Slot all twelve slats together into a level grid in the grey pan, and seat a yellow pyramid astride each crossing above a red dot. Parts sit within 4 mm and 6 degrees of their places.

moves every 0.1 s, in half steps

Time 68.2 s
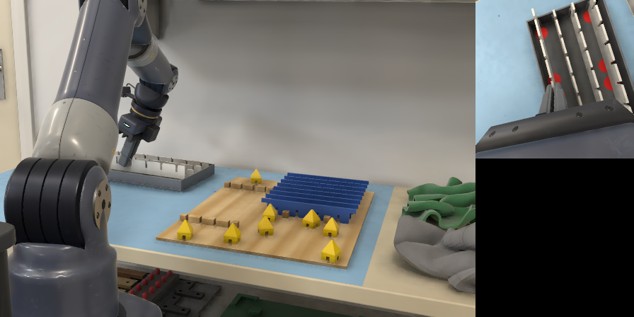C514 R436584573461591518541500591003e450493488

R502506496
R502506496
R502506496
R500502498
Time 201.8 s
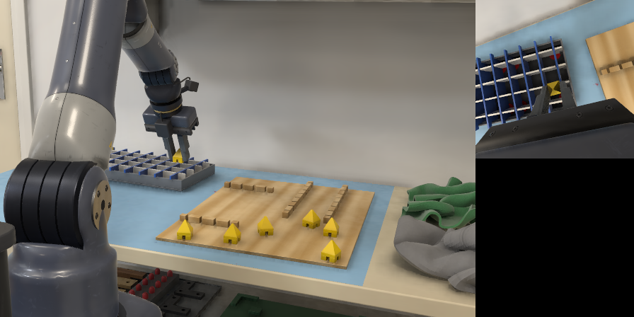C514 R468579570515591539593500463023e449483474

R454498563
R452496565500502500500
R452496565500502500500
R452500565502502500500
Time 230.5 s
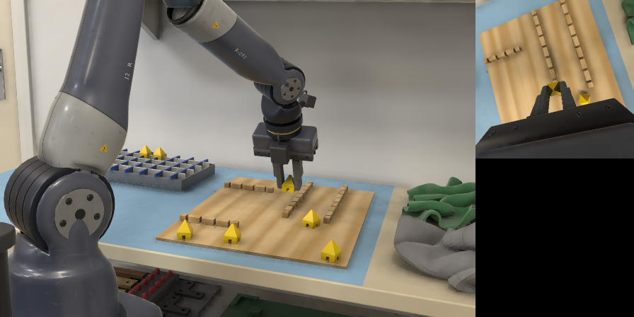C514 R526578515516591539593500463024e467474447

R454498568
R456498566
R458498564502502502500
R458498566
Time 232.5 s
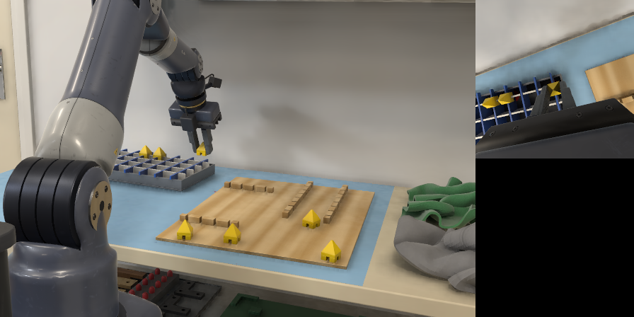C514 R482578585517591539592500460024e456492486

R491514511
R498516504
R500514500500502500500
R502508496
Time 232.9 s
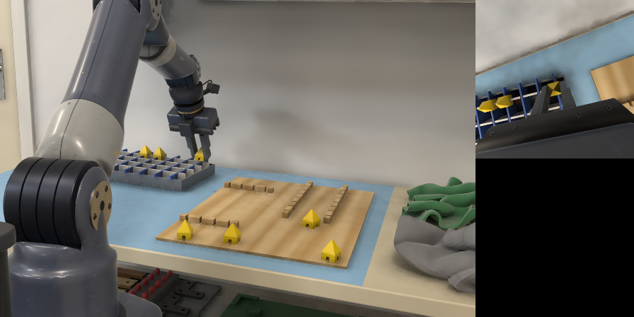C514 R481582587517591538591500459024e455494488

hold
R500498498
hold
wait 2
R502496496
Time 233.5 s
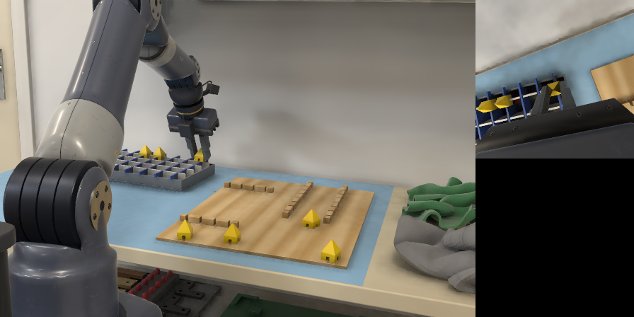C514 R481582586517591538591500459024e455494488

hold
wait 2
R500498496
hold
hold
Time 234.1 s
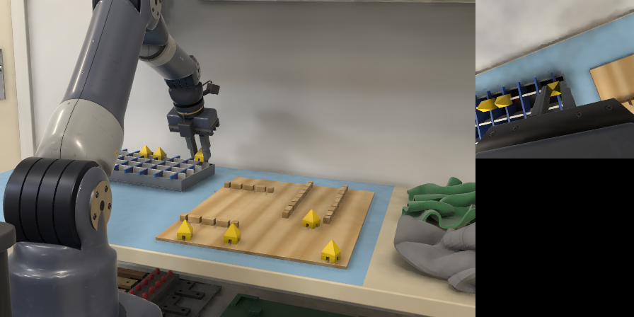C514 R481582586517591538591500459024e455494488

R502498498
R502500498
R502502498
R500504498
R500504498
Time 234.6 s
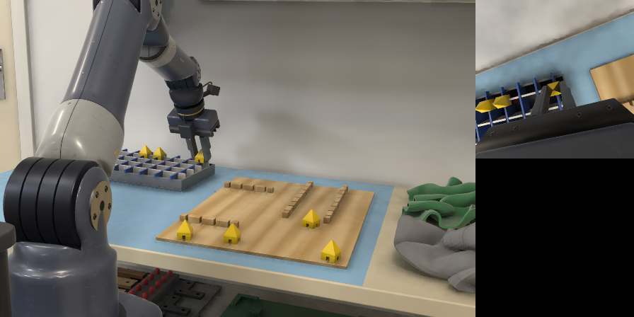C514 R482583586517591538591500459024e455494488

R500504498
R500504496
hold
hold
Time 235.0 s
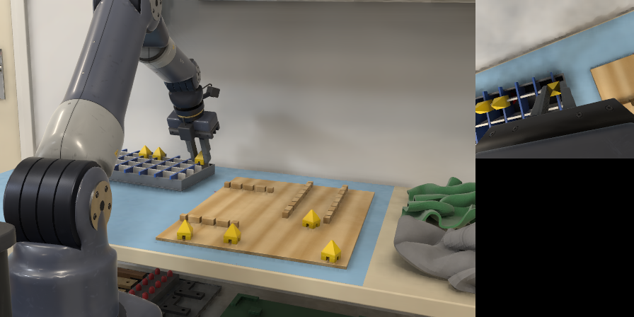C514 R481584586517591538591500459024e455494488

hold
R502498498500500500515
R502498498500500500508
hold
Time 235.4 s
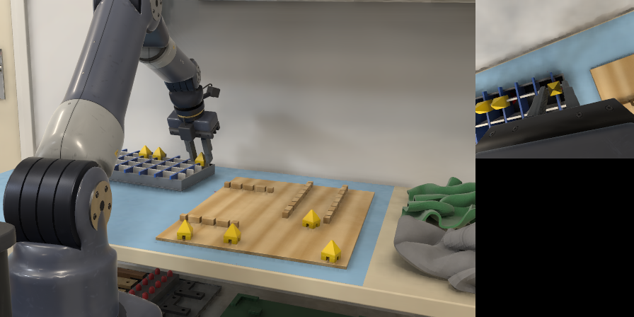C514 R482584586517591538591500459032e456494488

R500498498
hold
hold
R499488494
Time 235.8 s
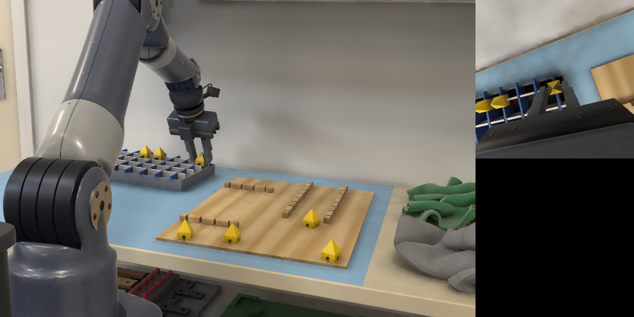C514 R482584586517591538591500459032e456494488

R497478490
R495470486
R494466482
R496462480
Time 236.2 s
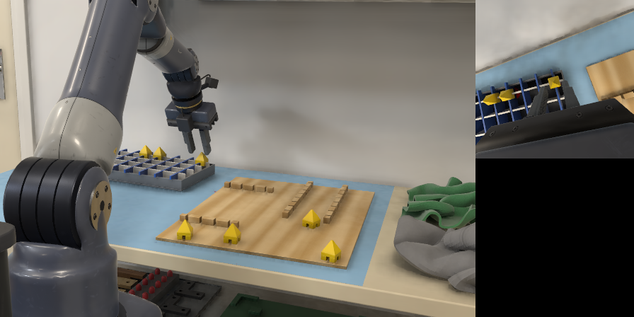C514 R481577583517591538591500459032e455491485

R500464478502500500505
R509478465500502500500
R522490452500504500500
R533498443500506500500
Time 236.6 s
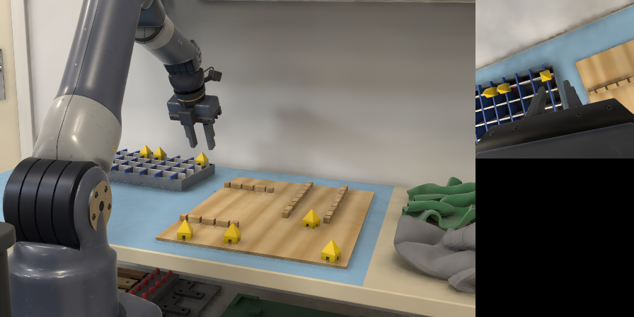C514 R484573575518590539591500458037e455486478

R538500436500506500500
R544500432500508500500
R546500430500508500500
R548500429500508500500
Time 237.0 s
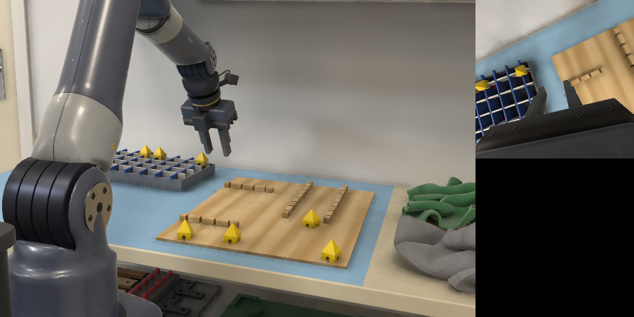C514 R493574560520590538588500452037e457481469

R546498430498508500500
R544500432498506500500
R546500434500506500500
R548500431500508500500
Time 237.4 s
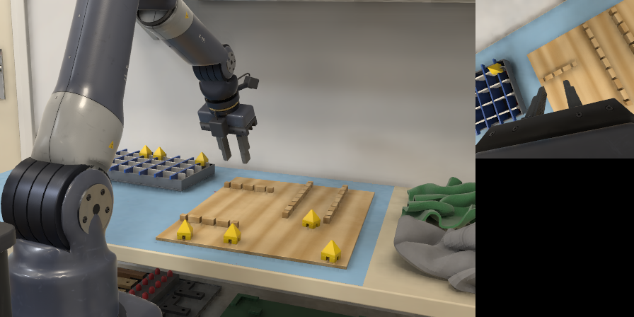C514 R502574547522591537586500449037e459477460

R546502432500508500500
R546500432500508500500
R544500432498508500500
R546500432500508500500
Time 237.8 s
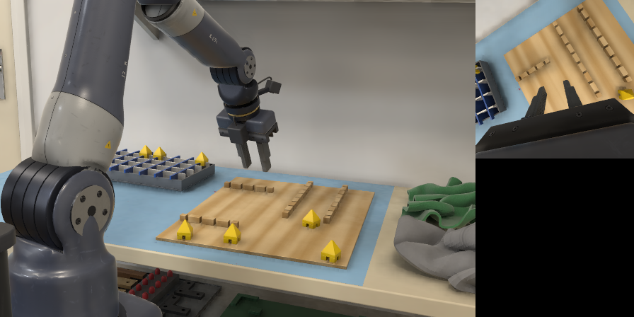C514 R514574530524591535582500443037e460474453

R546502432500508500500
R544502430498508498500
R540500432498506498500
R542500432500506500500
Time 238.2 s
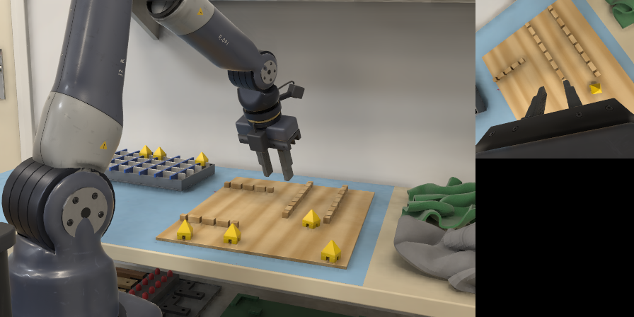C514 R524574515526591533579500439037e461473446

R546502432500508500500
R546502432500508500500
R542502436500508500500
R535506447
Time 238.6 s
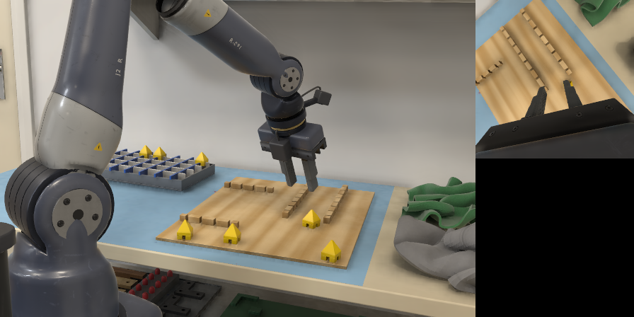C514 R533575501527591533576501434037e462472442

R528512459498504498500
R518522474
R509528489500502500500
R504526496
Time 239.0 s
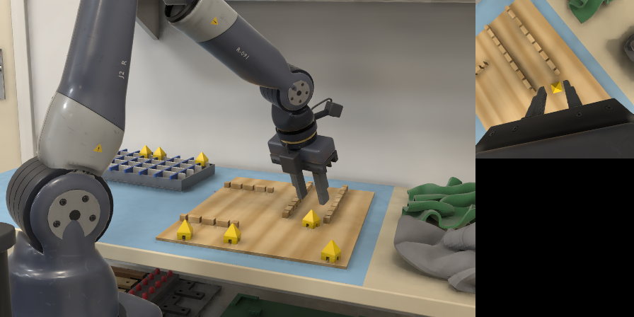C514 R537580496528591532574500433037e466473442

R500520498
R498510500
hold
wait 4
R498500502
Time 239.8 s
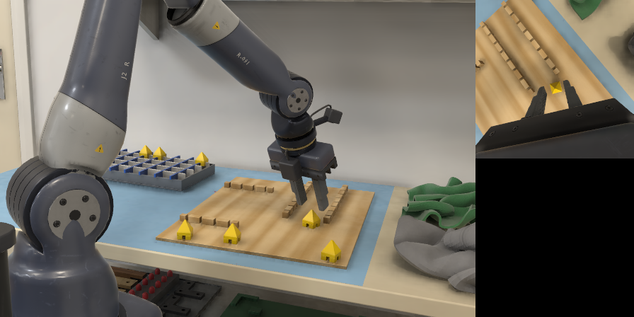C514 R537582496528591532574500433037e467474443

hold
R500500500
hold
hold
R500506500
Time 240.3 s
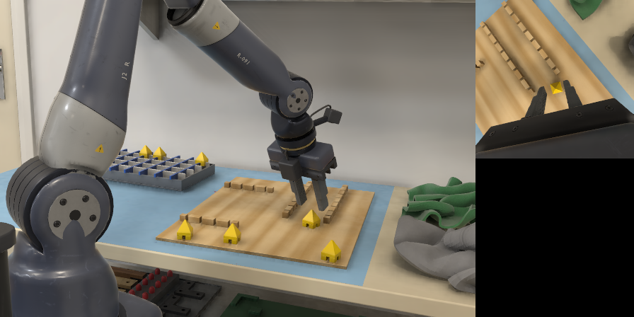C514 R537583497528591532574500433037e467474443

R500514498
R498520498
R498522498
R498522498
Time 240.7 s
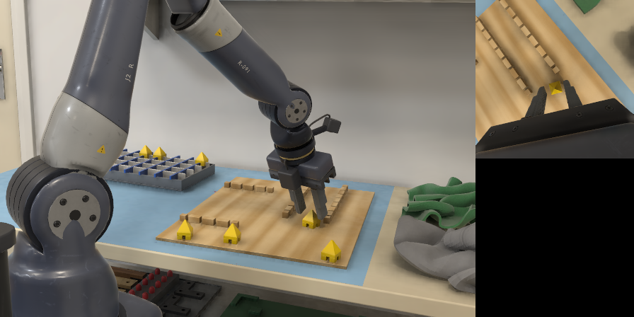C514 R537587497528591532574500433037e469475444

R500520498
R500516498
R502512500
R500506500
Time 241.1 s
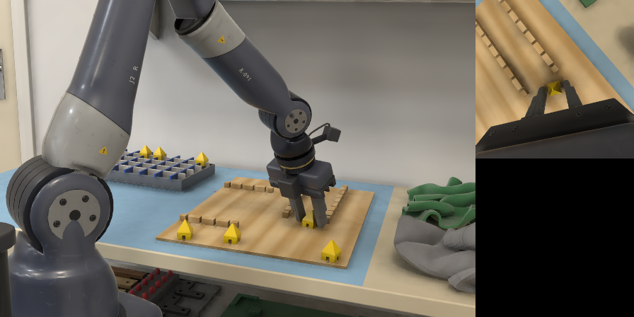C514 R537591496528591532574500433037e472476446

hold
hold
R500500500500500500479
hold
